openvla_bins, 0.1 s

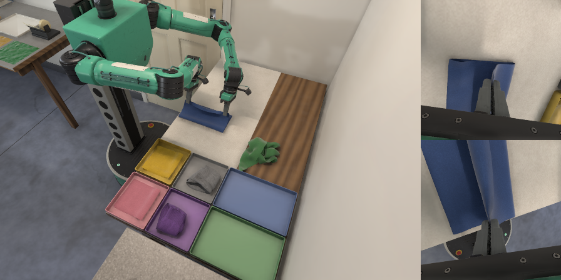R -120 -216 1361, -15 83 54, -39 45 -80, 3. L 79 -142 1304, -15 82 55, -40 46 -80, 3. Base. Camera 1013, 0 -61 -79

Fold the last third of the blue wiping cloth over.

129 126 131 122 125 130 5 129 126 131 123 126 129 7 128 128 128
